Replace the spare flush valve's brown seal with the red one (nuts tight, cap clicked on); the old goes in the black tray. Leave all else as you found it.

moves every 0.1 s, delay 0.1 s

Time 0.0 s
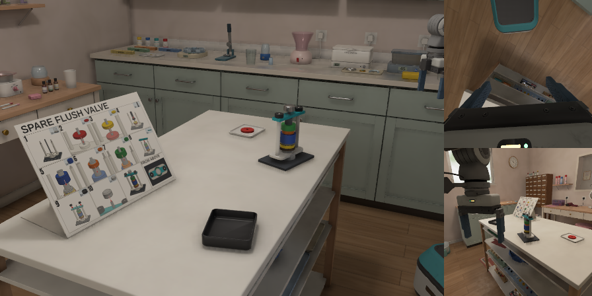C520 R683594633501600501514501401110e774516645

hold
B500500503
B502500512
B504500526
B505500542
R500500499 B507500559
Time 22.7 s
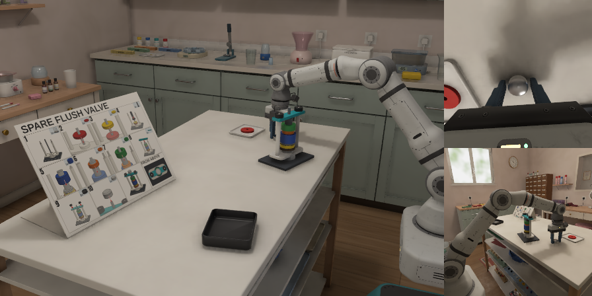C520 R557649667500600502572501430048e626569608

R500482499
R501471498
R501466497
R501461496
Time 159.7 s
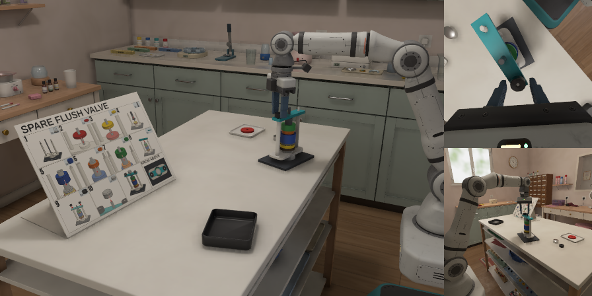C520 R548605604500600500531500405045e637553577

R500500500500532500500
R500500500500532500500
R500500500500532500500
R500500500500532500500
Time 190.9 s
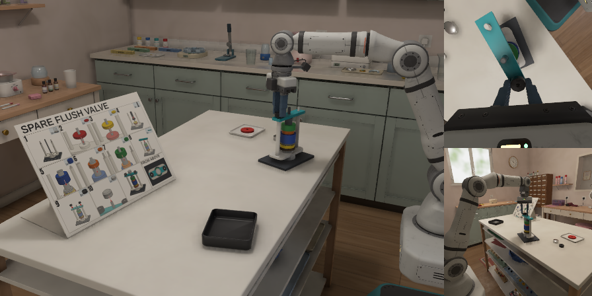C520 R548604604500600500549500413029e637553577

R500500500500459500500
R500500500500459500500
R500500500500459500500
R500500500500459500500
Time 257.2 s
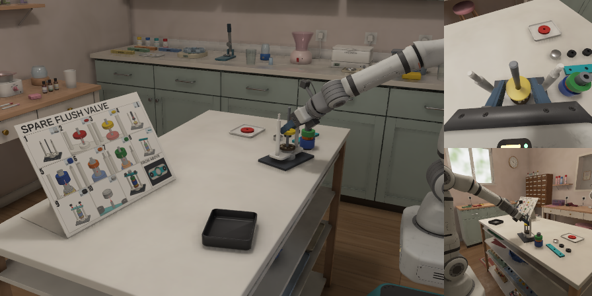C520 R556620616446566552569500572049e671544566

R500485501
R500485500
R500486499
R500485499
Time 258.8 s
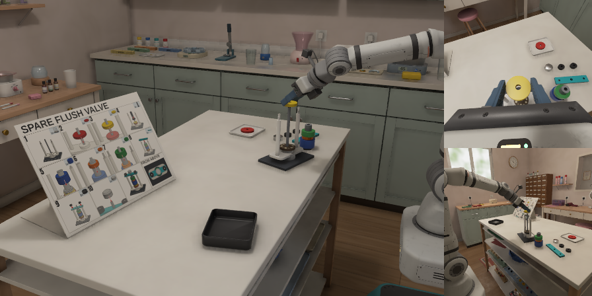C520 R556596615446566552569500572049e677544564

R500500500
hold
R496500497
R490500493
R484500487
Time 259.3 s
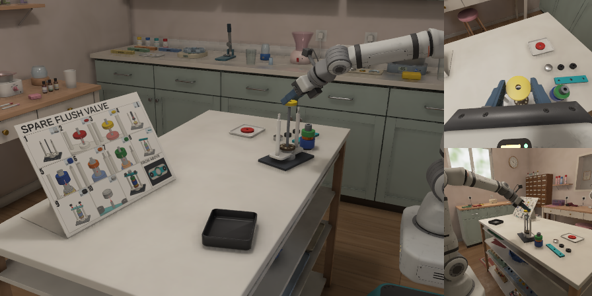C520 R556595615446566552569500572049e677544564

R480500482
R476500478
R474500477
R474501477
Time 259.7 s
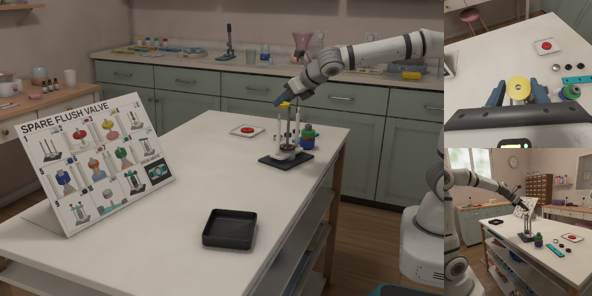C520 R548595608446566552569500572049e670544565

R474503476
R474507476
R474512477
R477518480
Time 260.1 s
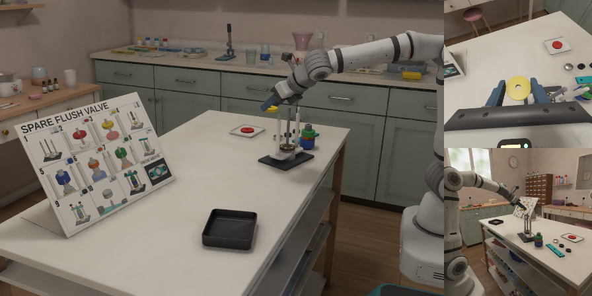C520 R537597598446566552570500572049e660545565

R483525484
R489530488
R492534490
R495535493
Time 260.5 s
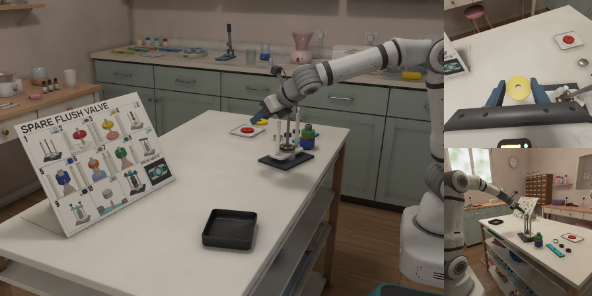C520 R529607591446566552569500572049e651547564

R497536496
R498535498
R499535499
R500535499
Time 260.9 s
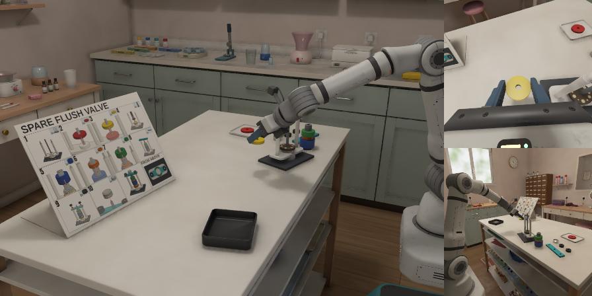C520 R527622589446566552569500572049e645549563

R500535499
R499532499
R499528499
R500522499
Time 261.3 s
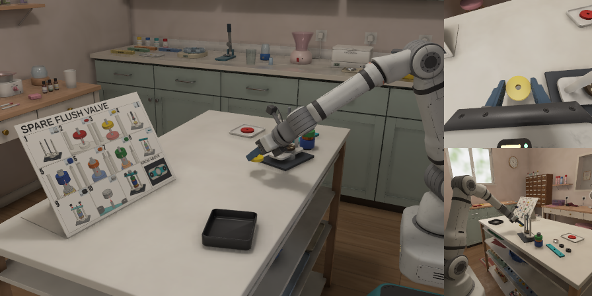C520 R527636589446566552569500572049e639551562

R499517499
R499511499
hold
hold
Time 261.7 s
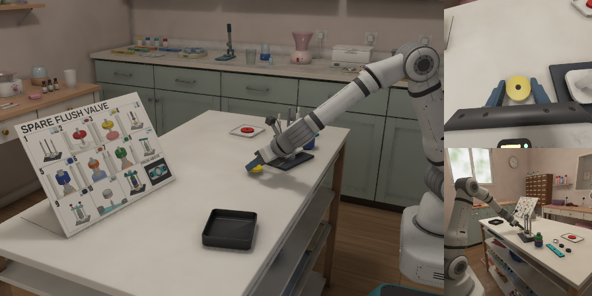C520 R526644588446566552569500572049e635553562

hold
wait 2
R500501500
R500502501
R500502501
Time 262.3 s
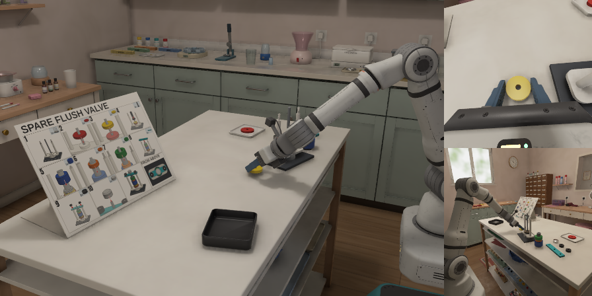C520 R526644588446566552569500572049e635553562

R501502500
R501502500
R500503500
hold
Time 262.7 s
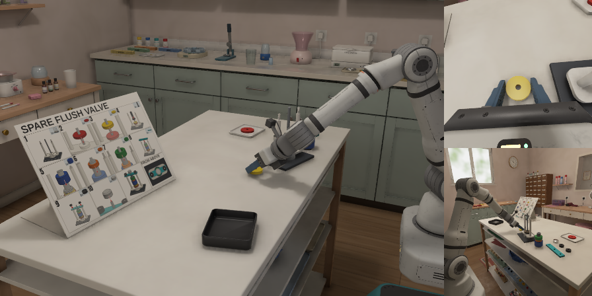C520 R527645589446566552569500572049e635553562

R500501500
R500501501
R500502501
R500502501
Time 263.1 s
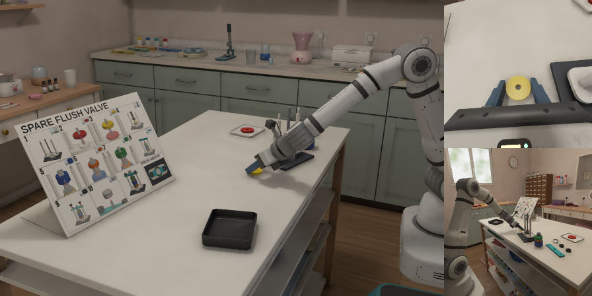C520 R526646589446566552569500572049e634553562

R501502500
R501503500
R500500500
hold
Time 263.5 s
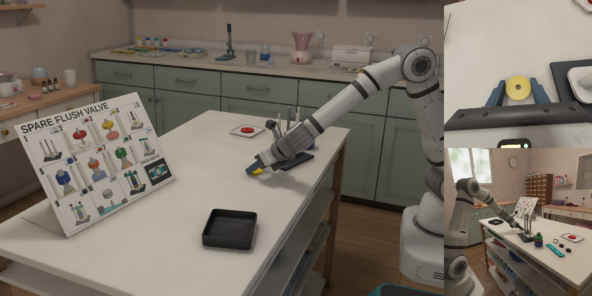C520 R527646589446566552569500572049e634553562

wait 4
R500500500500500500514
R500500500500500500511
hold
hold
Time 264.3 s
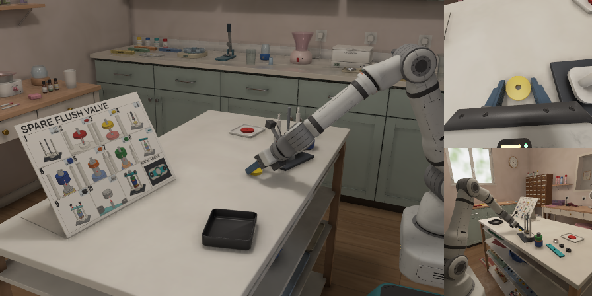C520 R526646589446566552569500572054e634553562

hold
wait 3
R503494498
R507487496
R513480494
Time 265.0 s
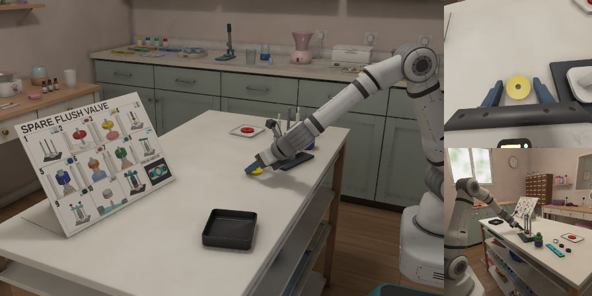C520 R527645588446566552569500572060e635553562

R517477493
R521475495
R523476499
R525477504
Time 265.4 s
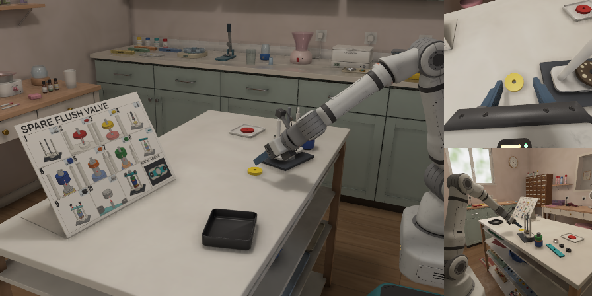C520 R535635586446566552569500572060e644549562

R527479507
R528482511
R527486514
R526490517
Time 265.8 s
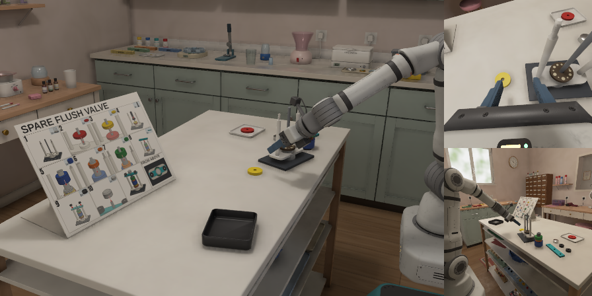C520 R546627590446566552569501572060e658545563

R526492518
R525494520
R523496523
R518501526
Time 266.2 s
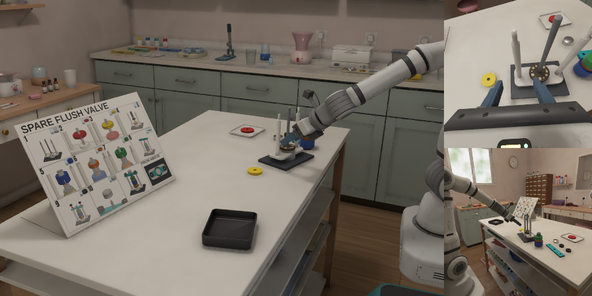C520 R557624597446566552569501572060e671544565

R514506526
R507510524
R502512521
R497512516
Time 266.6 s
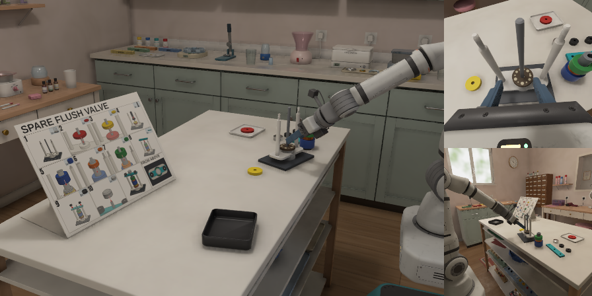C520 R561627608446566552569501572060e675544565

R496510511
R498506506
R499502502
hold
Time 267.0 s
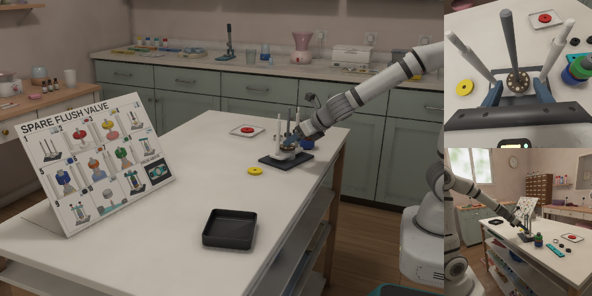C520 R560630612446566552569500572060e671544566

hold
R500500500
R499501501
R498504502
R497505503
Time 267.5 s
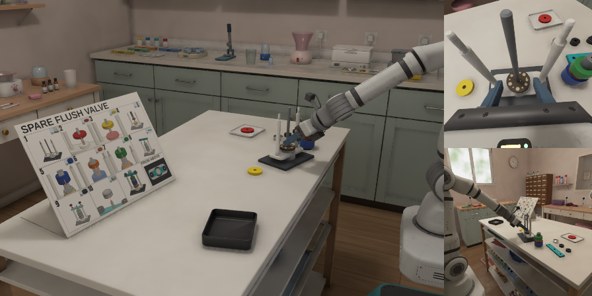C520 R560630612446566552569500572060e670544566

R497504503
R497503503
R497504503
R496504503
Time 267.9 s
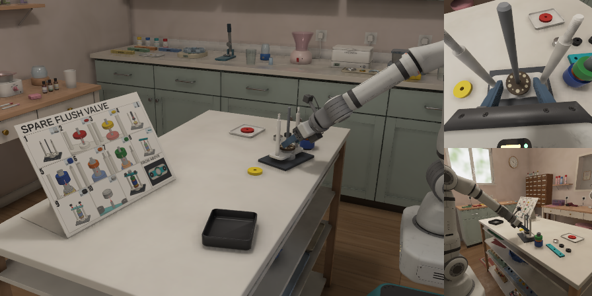C520 R559632613446566552569500572060e668544566

R496504503
R497503503
R497504502
R497504502
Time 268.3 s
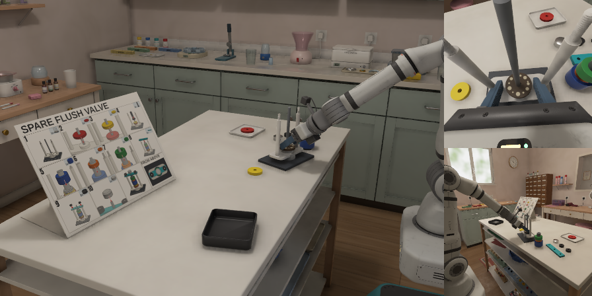C520 R557634614446566552569500572060e665544567

R498503502
R499501501
hold
hold
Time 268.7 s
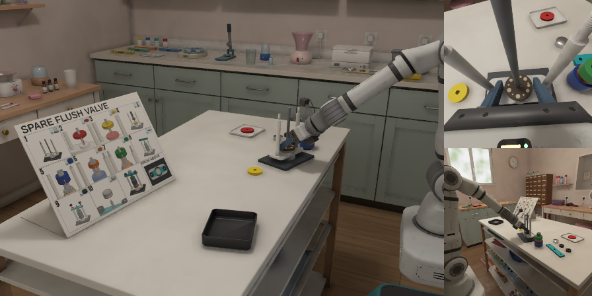C520 R556635615446566552569500572060e664545567

hold
R500500500500500500460
R500500500500500500460
R500500500500500500460
R500500500500500500490
R500500500500500500490
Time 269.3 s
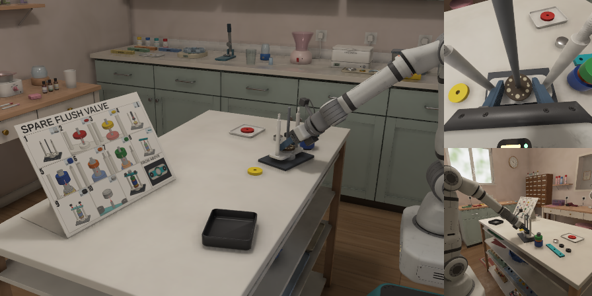C520 R556635615446566552569500572055e664545567

R500500500500500500490
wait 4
R500499500
R500496500
R500494501
R500494501
R500494500
